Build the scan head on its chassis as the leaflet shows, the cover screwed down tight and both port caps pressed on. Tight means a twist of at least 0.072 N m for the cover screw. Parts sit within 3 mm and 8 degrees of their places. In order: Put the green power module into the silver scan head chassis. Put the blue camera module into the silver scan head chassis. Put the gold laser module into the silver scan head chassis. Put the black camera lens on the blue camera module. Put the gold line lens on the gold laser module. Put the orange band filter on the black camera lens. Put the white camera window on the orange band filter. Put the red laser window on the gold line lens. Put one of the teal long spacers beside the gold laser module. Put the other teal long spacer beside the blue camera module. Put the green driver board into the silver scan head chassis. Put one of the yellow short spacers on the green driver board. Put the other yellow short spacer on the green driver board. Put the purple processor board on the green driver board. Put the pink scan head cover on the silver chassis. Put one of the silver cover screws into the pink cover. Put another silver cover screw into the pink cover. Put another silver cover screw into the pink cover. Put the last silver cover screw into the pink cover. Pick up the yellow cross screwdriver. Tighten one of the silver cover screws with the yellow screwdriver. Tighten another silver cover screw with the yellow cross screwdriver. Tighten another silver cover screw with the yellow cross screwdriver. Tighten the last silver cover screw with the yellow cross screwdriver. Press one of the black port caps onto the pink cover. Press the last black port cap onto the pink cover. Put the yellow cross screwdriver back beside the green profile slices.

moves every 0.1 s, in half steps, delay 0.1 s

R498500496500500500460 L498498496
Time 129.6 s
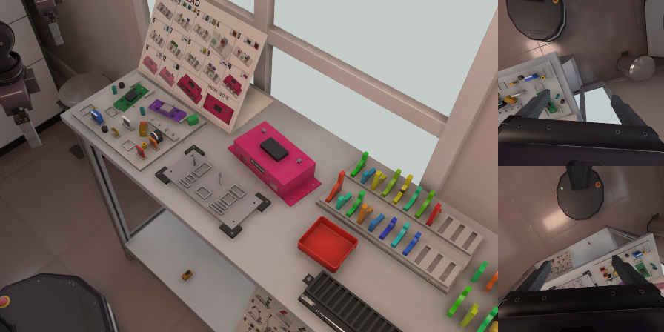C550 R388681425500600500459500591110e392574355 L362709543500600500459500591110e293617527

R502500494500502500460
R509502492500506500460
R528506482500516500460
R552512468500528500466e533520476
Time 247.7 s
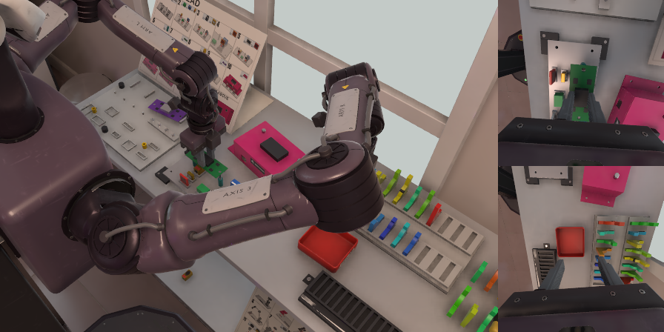C550 R550712407500600500559500581060e525620339 L471743452500600501568499573023e411642482

hold
L496500502
L495500503
hold
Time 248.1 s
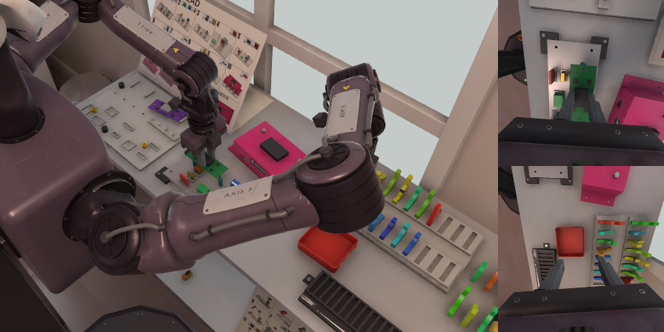C550 R550713407500600500559500581060e525620339 L471743453500600501568499573023e412642482

hold
hold
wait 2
L496502497499502498500
L496504497
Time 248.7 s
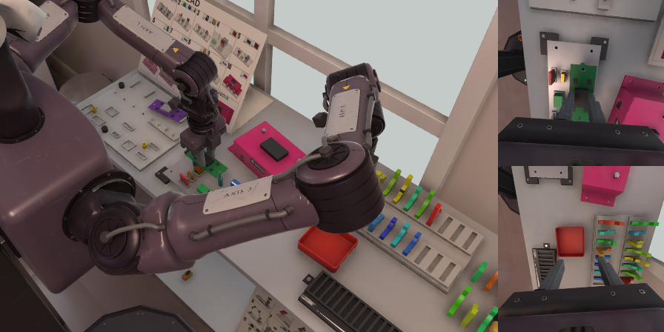C550 R550713407500600500559500581060e525620339 L471743453500600501568499573023e411642482

L496506500500500500500
L496506502
L497506499
L497504499
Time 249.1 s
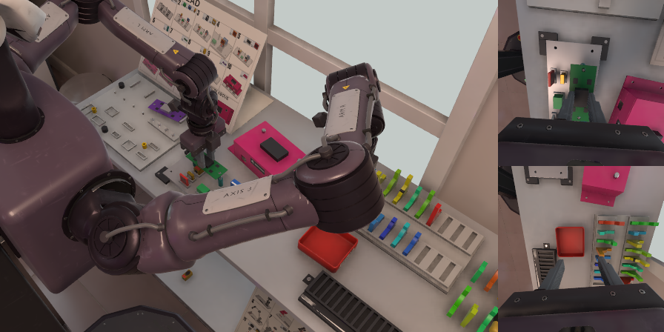C550 R550713407500600500559500581060e525620339 L471745453500600501568499573023e411643483

hold
hold
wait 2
L497502499
L497508499
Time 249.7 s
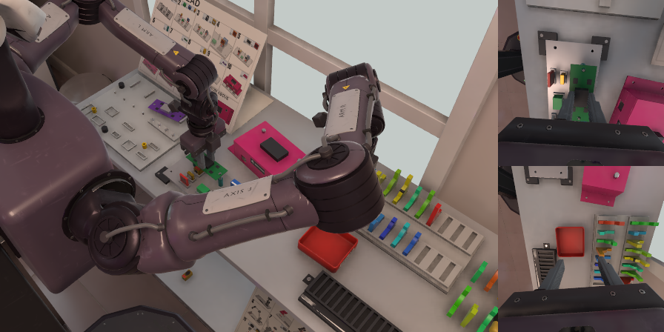C550 R550713407500600500559500581060e525620339 L471745453500600501568499573023e412644483

L497516499
L497522499
L497518499
L496510502
